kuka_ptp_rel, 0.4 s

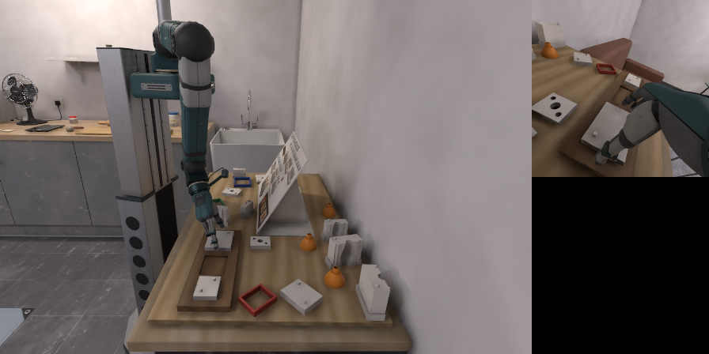R joints 51 89 115 -66 33, 325 -273 57, 37 7 -93, 23 -97 1, 69, tips 15 -11 123, 15 104 124, 6 43 74. Torso joints 980. Base. Camera 626 -952 528, -21 91 -36, 97 24 2

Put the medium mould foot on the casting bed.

PTP_REL {A1 -1.89, A2 -5.84, A3 -0.04, A4 6.43, A5 -4.49}
GRIP(69.1)
